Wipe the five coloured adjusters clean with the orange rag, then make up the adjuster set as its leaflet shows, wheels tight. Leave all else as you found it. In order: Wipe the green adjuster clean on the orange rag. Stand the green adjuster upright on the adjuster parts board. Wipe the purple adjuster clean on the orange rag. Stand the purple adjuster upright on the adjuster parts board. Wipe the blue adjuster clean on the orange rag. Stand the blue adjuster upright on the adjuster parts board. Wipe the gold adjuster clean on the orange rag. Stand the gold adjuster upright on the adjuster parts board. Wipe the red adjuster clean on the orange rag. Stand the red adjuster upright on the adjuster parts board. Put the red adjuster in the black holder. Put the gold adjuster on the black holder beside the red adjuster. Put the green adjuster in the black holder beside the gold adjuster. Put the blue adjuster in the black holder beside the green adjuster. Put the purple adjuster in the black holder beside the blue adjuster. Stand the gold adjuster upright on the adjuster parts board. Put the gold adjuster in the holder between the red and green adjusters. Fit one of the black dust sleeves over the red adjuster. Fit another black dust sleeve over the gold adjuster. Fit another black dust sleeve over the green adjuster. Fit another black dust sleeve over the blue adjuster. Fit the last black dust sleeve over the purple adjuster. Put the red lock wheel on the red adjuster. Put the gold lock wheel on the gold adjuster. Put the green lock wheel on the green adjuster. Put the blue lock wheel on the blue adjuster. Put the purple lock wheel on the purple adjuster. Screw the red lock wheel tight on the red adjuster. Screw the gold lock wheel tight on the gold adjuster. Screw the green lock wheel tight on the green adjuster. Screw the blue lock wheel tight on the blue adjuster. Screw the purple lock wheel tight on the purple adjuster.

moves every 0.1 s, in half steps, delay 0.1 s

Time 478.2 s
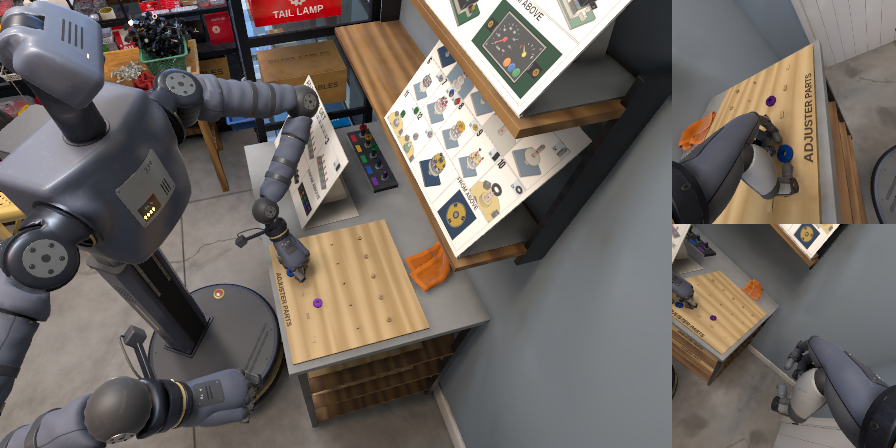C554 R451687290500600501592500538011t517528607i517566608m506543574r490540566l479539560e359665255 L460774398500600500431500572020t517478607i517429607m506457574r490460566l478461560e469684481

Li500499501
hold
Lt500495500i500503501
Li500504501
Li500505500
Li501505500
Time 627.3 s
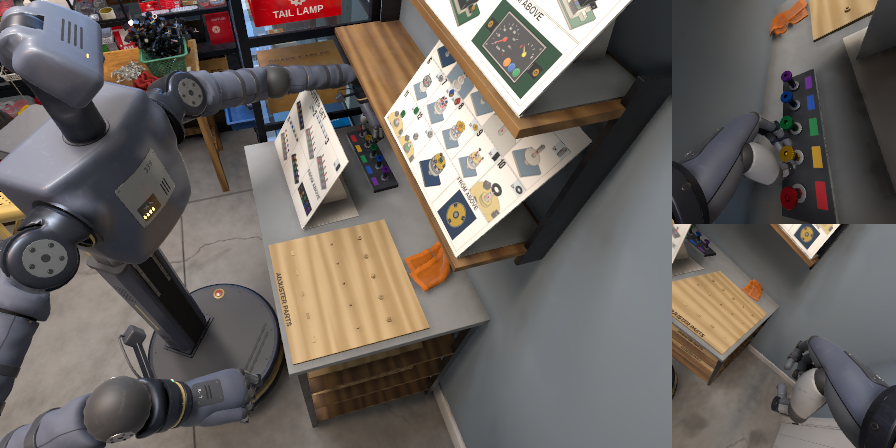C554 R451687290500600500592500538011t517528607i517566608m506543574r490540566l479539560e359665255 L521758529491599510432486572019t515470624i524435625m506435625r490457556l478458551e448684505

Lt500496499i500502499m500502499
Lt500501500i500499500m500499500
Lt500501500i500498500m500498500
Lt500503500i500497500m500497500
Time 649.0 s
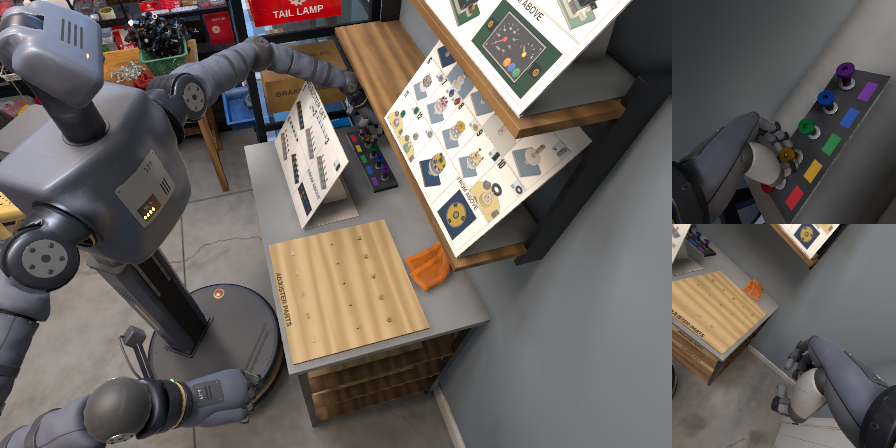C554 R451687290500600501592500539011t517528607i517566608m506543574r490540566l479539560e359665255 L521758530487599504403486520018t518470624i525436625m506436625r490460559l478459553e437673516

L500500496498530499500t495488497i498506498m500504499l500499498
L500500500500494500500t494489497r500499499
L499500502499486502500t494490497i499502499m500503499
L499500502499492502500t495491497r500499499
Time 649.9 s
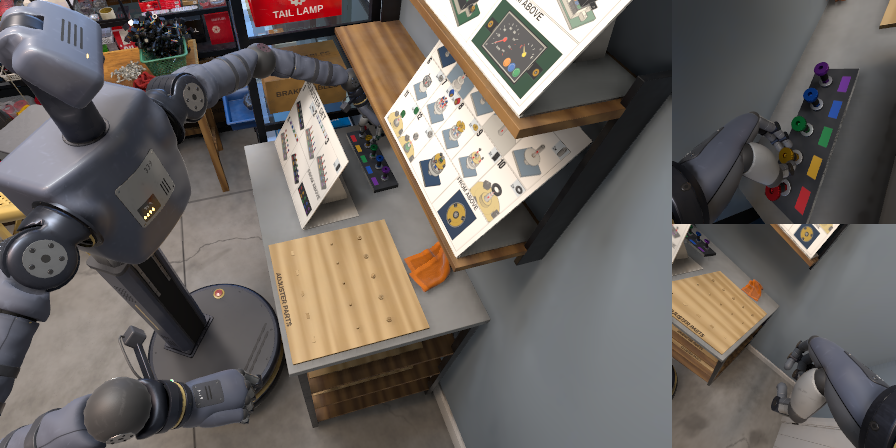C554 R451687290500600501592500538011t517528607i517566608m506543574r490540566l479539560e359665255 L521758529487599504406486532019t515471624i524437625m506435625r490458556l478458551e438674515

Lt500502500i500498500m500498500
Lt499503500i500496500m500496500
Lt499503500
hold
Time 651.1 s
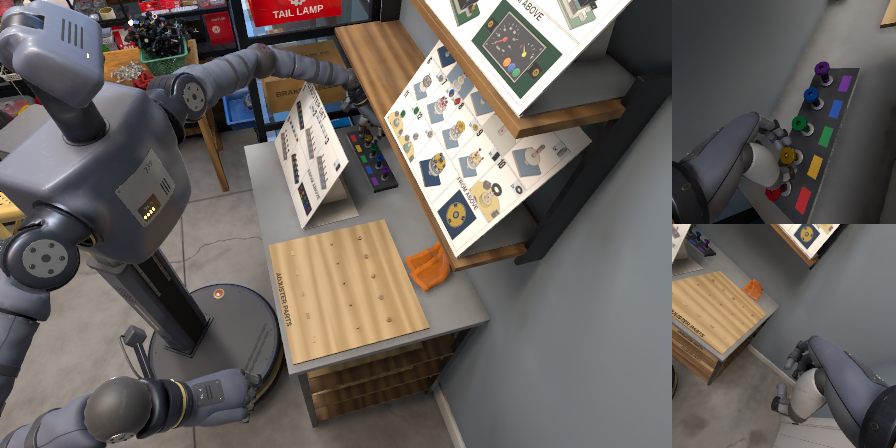C554 R451687290500600500592500539011t517528607i517566608m506543574r490540566l479539560e359665255 L521758529487599504406486532029t515475624i524431625m506431625r490460565l479461559e438674515

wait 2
L499492502t500501500i500499500
L500482500
L501470496
L504466489
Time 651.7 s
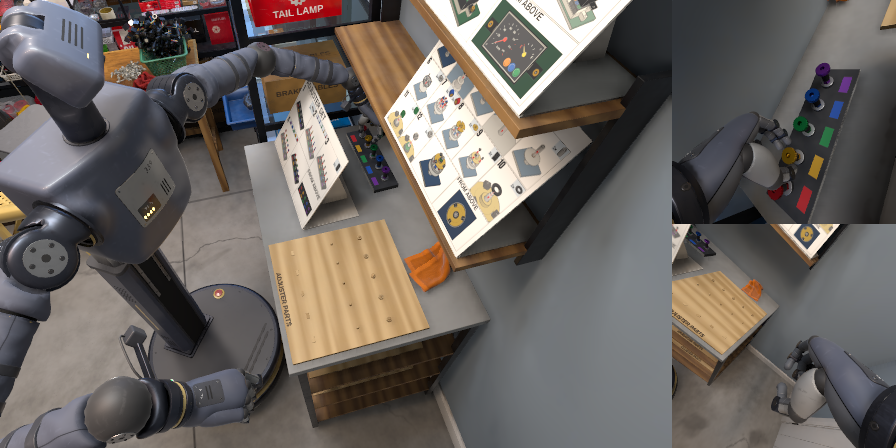C554 R451687290500600500592500538011t517528607i517566608m506543574r490540566l479539560e359665255 L521756529487599504406486532031t515476624i524430625m506431625r490460565l479460559e437672516

L513472464r500500501
L520486439
L522496440
L516502457
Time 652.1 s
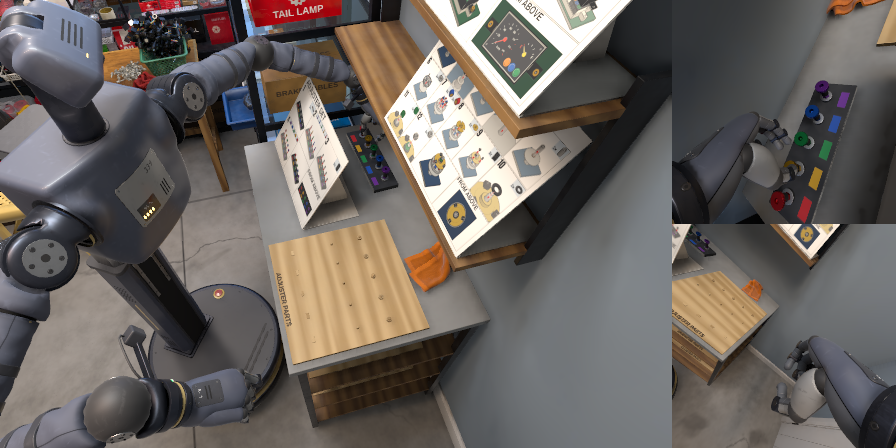C554 R451687290500600500592500538011t517528607i517566608m506543574r490540566l479539560e359665255 L524751520487599504406486532031t515476624i524430625m506431625r490460566l479460559e437669517

L508502477
hold
hold
hold
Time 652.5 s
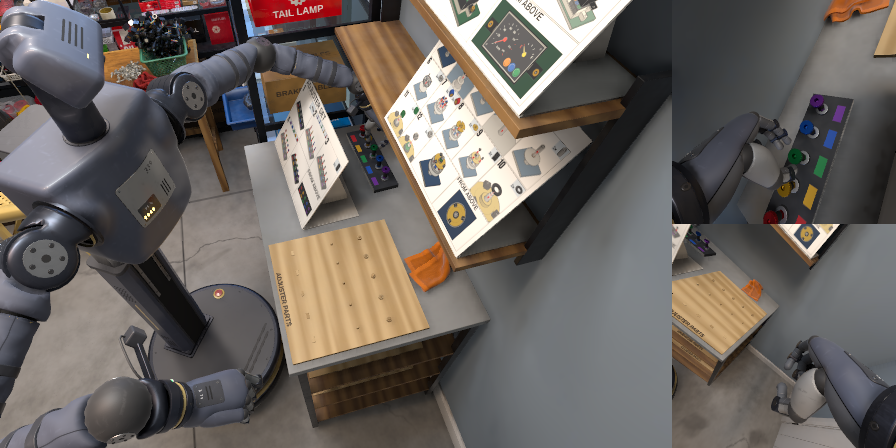C554 R451687290500600500592500539011t517528607i517566608m506543574r490540566l479539560e359665255 L526752516487599504406486532031t515476624i524430625m506431625r490460566l479460559e438670516

hold
hold
hold
L500500500500472500500t500499500
L499500502500446500500i500501500
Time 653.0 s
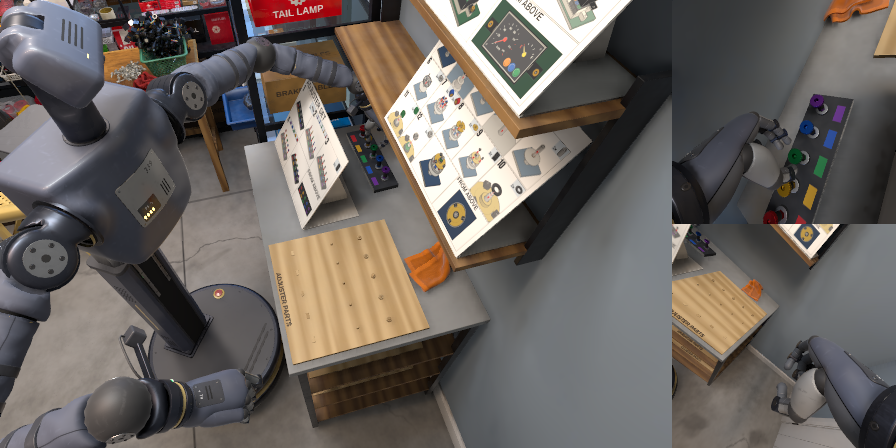C554 R451687290500600500592500539011t517528607i517566608m506543574r490540566l479539560e359665255 L526752516486599503404486525031t515476624i524430625m506431625r490460566l479460559e438669517

L497498501500434500500
L500498500501432498500
L502498501501428498500
L500500500500424500500
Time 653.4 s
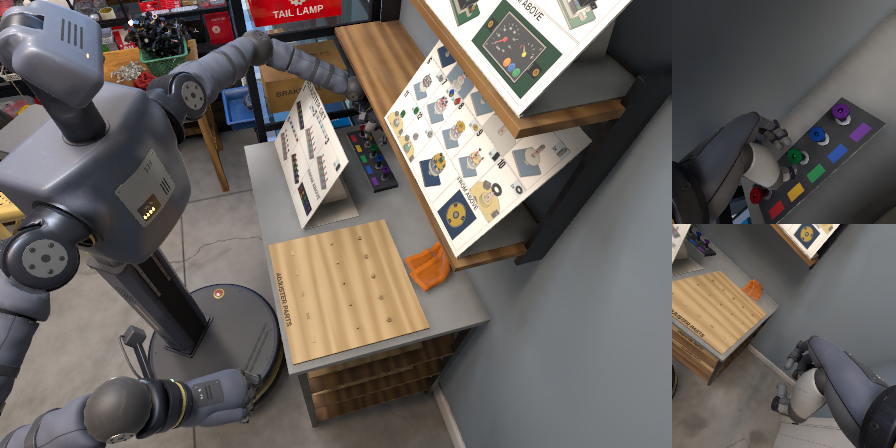C554 R451687290500600500592500538011t517528607i517566608m506543574r490540566l479539560e359665255 L526751516487599497404486476029t515475624i524431625m506431625r490460566l479460559e436666518

L499504502499416502500
L499506502500402500500
L499512504500392500500e533542474
L497518501500388500500e541550464
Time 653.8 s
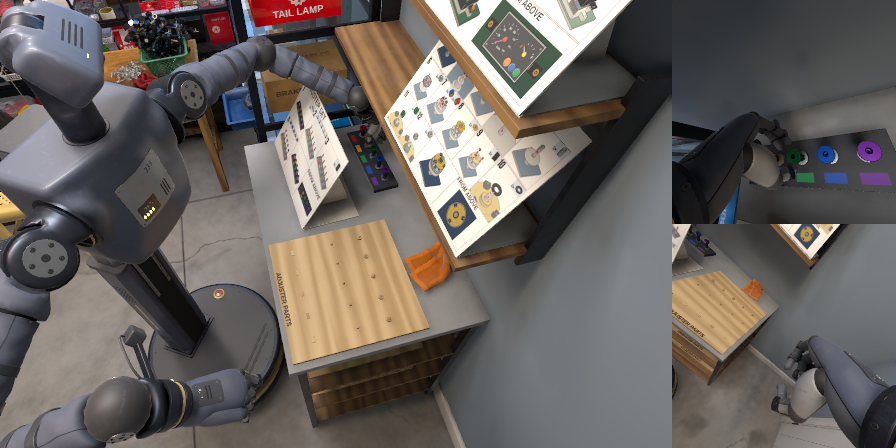C554 R451687290500600500592500538011t517528607i517566608m506543574r490540566l479539560e359665255 L526753516492599488441486421029t515475624i524431625m506431625r490460566l479460559e440671515

L497522501500388500500e552556453
L497524501502388501500
L496518499501412503500
L497510497499456502500
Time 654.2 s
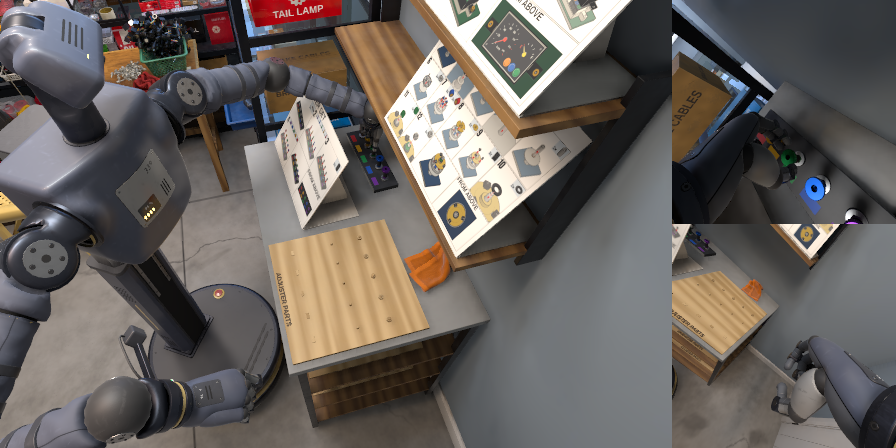C554 R451687290500600500592500538011t517528607i517566608m506543574r490540566l479539560e359666255 L526757517502599486511486402029t515475624i524431625m506431625r490460566l479460559e450682505

hold
hold
L498500499
hold
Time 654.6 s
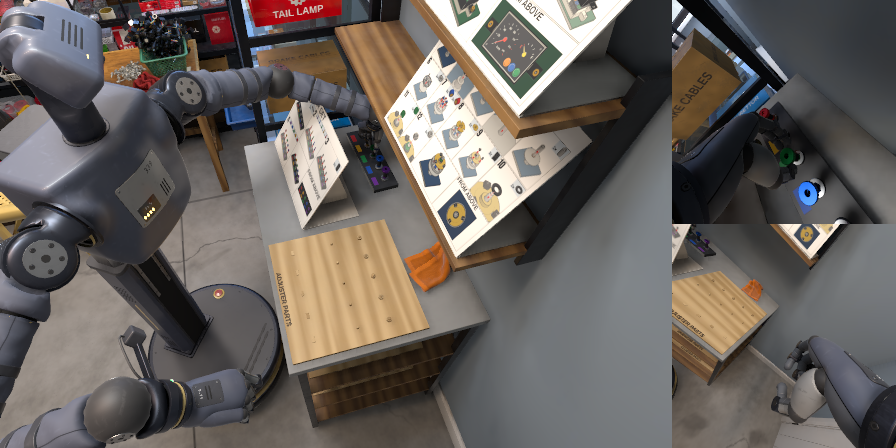C554 R451687290500600500592500539011t517528607i517566608m506543574r490540566l479539560e359666255 L526757517503599486516486402029t515475624i524431625m506431625r490460566l479460559e451683504

hold
hold
L500500500500504500500t500495500i500504500m500505500
L500500500500514500500
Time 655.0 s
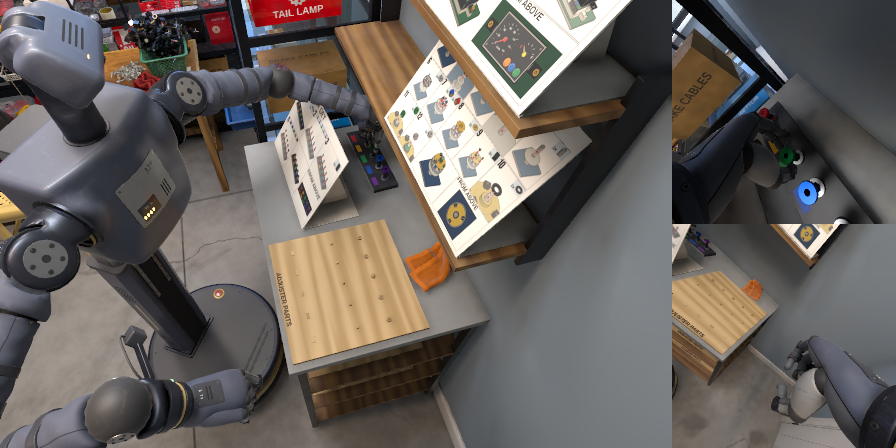C554 R451687290500600501592500538011t517528607i517566608m506543574r490540566l479539560e359666255 L526757516502599486515486402028t515474624i524432625m506432625r490460566l479460559e451682504

L502500501500548500500i500504500
L502500501500584500500t501493498m500503498r500500499
L502498501500602500500t501484495i499506498m500507497r500500497l500500498
L501498498500606500500t502479493i498508497m500510496l501500497
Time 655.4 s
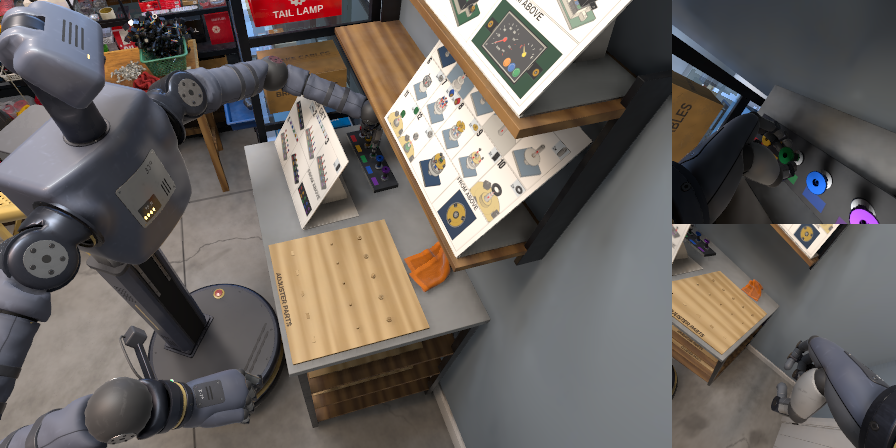C554 R451687290500600501592500539011t517528607i517566608m506543574r490540566l479539560e359666255 L526757516495599487465486407020t516470624i524436625m506434625r490460565l479460559e444677511

L501498498500608500500t501483494r500500497
L501498498500606500500t500484495i499508498m500511496r500500497l501499498
L503498499498594499500l500500498
L503498499499584497500t499485495i499507498m500510496r500500497l500500498
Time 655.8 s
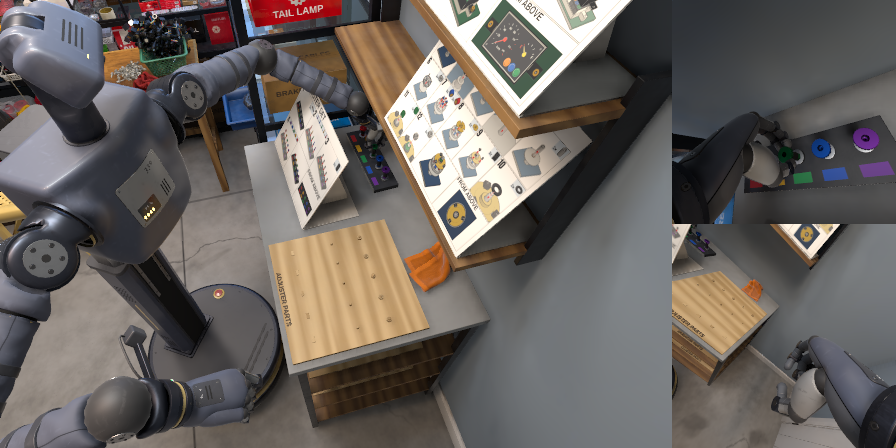C554 R451687290500600501592500539011t517528607i517566608m506543574r490540566l479539560e359666255 L526757516487599494411485456018t516469624i524437625m506435625r491460562l479460556e438670516

L501498498499576497500t499486496i499506499m500509497l500500498
L500498500500568500500t499488497i499504499m500508498r499500497l500499498
L500500500500566500500t499489497l500499498
L501500498500568500500t499491498i499503499m500506498r500499498l500499498
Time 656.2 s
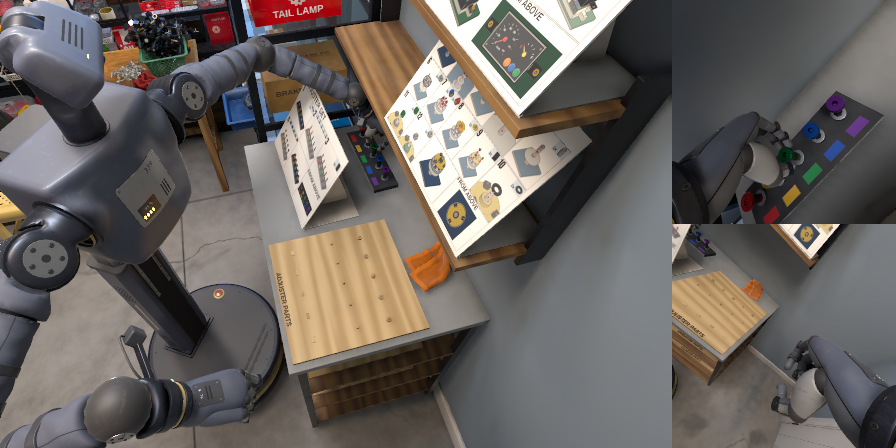C554 R451687290500600501592500538011t517528607i517566608m506543574r490540566l479539560e359666255 L526757516486599501401486506018t515469624i524437625m506435626r490460559l479459553e438671516

L499500497500570500500t499493498i500502499m500505498r500499498l500499498
L499500497500576500500t499494499i500501500
L498500499500586500500t499495499m500504498r500499499e538536467
L498500499500596500500m500505498r500498500
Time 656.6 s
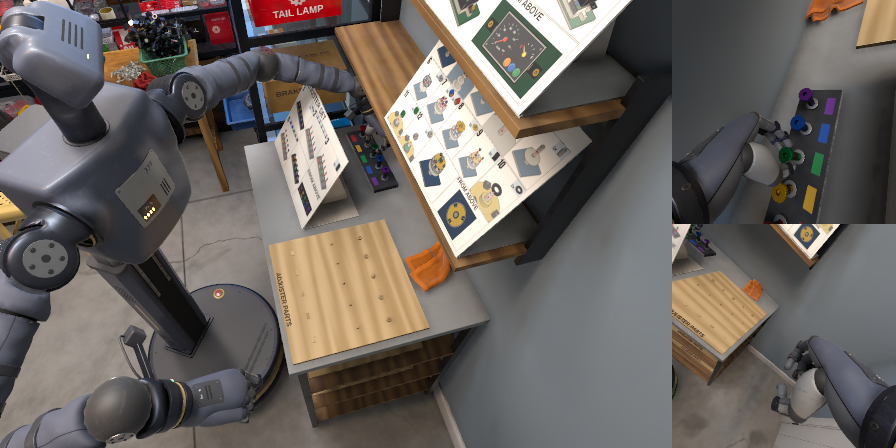C554 R451687290500600500592500538011t517528607i517566608m506543574r490540566l479539560e359666255 L526757516488599508419486558020t515470624i524436625m506434626r490459557l478458551e442677512

L499500497500580500500m500504498
L500500496500542500500t499495499i499500500l500500501
Lt499496499
Lt499497499m500503499r500500501l501501501
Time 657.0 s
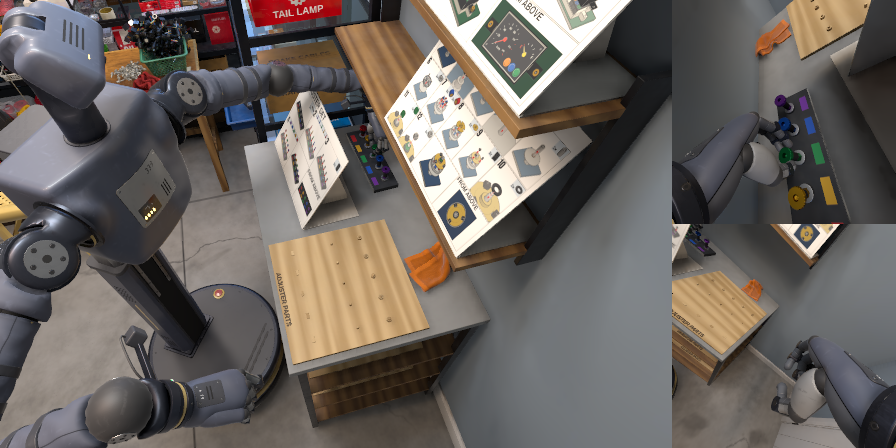C554 R451687290500600501592500539011t517528607i517566608m506543574r490540566l479539560e359666255 L526757516492599512445486583020t515471624i523436625m506434625r490457557l478458552e450681505

Lt499498499r500501502l501501502
Lt499497499
Lt500496499
L500500500500496500500t500498500m500501500l500500499
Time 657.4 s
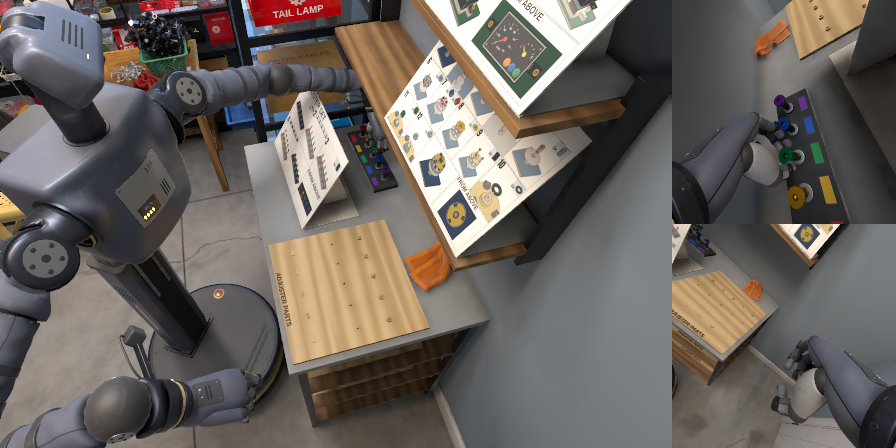C554 R451687290500600501592500539011t517528607i517566608m506543574r490540566l479539560e359666255 L526757516492599512445486582021t515471624i523436625m506435625r490458559l479459553e450681505

L499500502500488500500t500501500i500499500m500499500r500499499
L500496504500460500500t500502500i500498500m500498500
L501492503500426500500t500503500i500496500m500497500
L500488500500414500500t500503500m500497500
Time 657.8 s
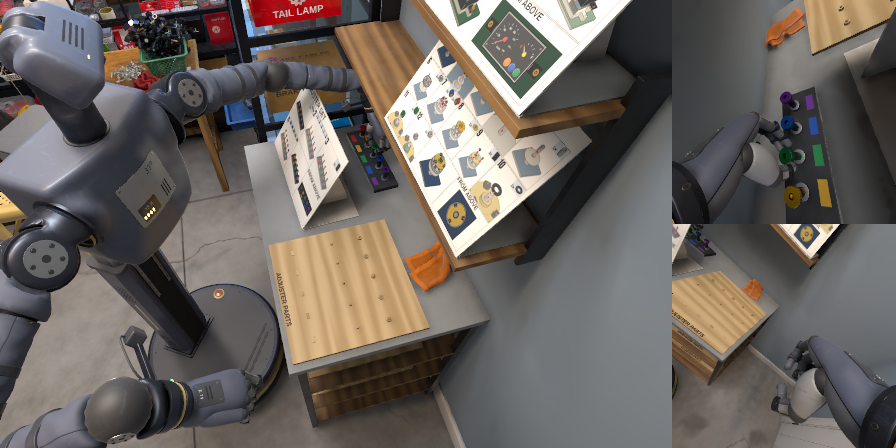C554 R451687290500600501592500539011t517528607i517566608m506543574r490540566l479539560e359666255 L526757516489599509424485563025t515473624i523434625m506432625r490457558l478459552e443678511

L500490500499420497500i500497500m500498500r500501502l500500502
L502492501499424497500r500502504l500500503
L502496501500428500500r499500504l500501503
L502498501500432500500r499499503
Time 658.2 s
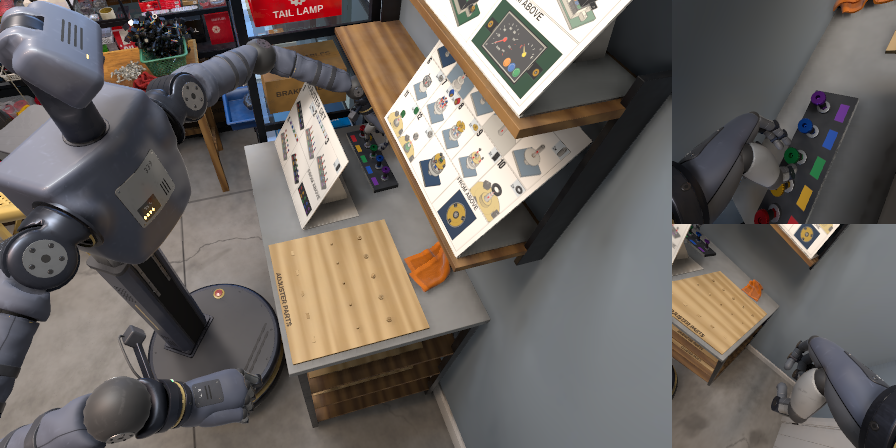C554 R451687290500600501592500538011t517528607i517566608m506543574r490540566l479539560e359666255 L526755516486599502402486513029t514475624i523431625m506431625r490459561l478460555e438670517

L499500502498432499500r500500502l500500502
L499500502498430499500r500500502l500500503
L499500502500426500500l500500502
L499500502500420500500r500500502l500500502
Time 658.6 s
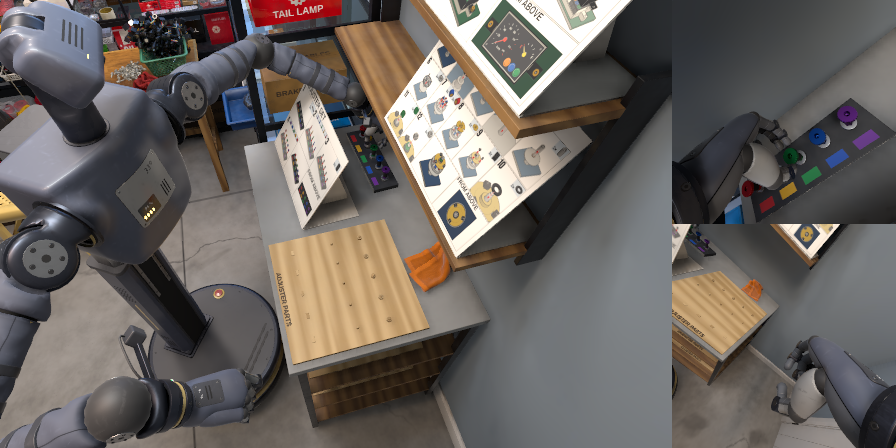C554 R451687290500600500592500538011t517528607i517566608m506543574r490540566l479539560e359666255 L526755516487599495408486463029t514475624i523431625m506431625r490458564l478460558e437668517

L499500502500412500500r500501501l501500501
L499500502500400500500r500501501
L499500502500392500500r500501501l501501501
L497504501500386500500
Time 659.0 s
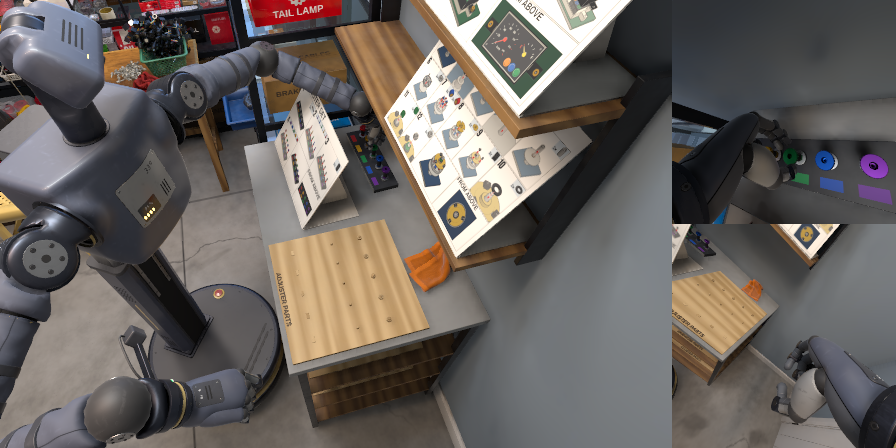C554 R451687290500600500592500538011t517528607i517566608m506543574r490540566l479539560e359666255 L526755517494599487454486412030t514475624i523431625m506431625r490459565l479460559e442675513

L498510499502386501500
L496514499501386503500
L497512497499402502500
L497508497499446502500
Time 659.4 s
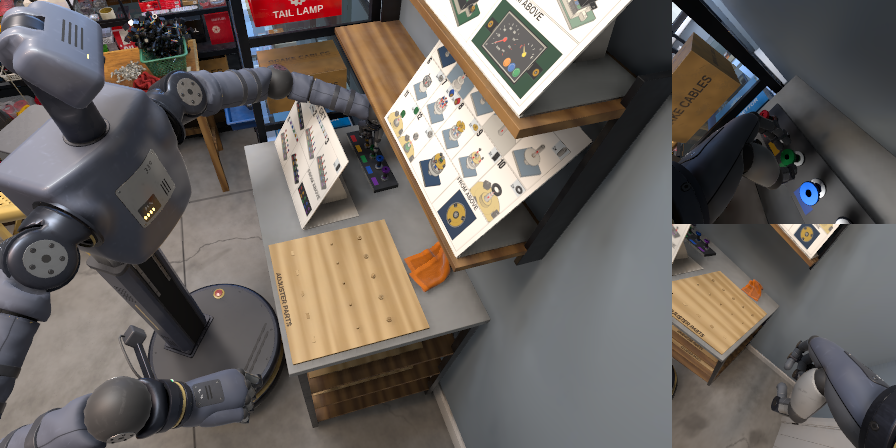C554 R451687290500600500592500538011t517528607i517566608m506543574r490540566l479539560e359666255 L526757517505599487530486406030t514475624i523431625m506430625r490460566l479461560e453685501

hold
L496500499500498500500
L498500499
hold
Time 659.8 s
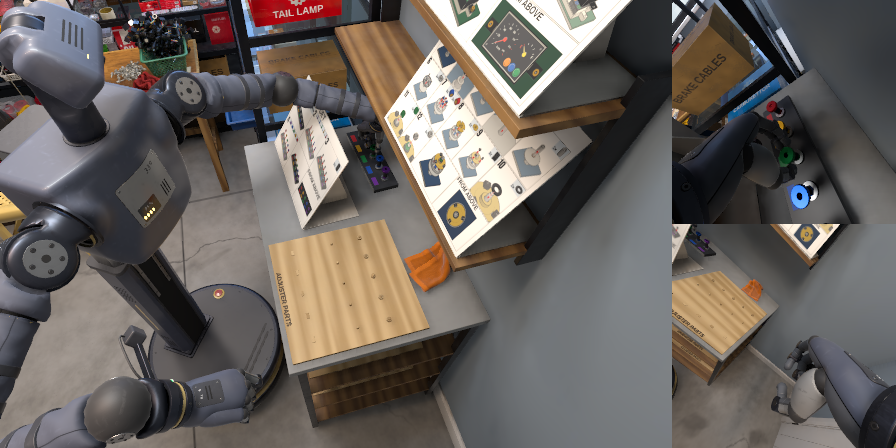C554 R451687290500600500592500539011t517528607i517566608m506543574r490540566l479539560e359666255 L525757516506599487537486408030t514475624i523431625m506430625r490460566l479461560e454686499

hold
hold
hold
hold
L498500499500504500500t501495500i501504500m500505500
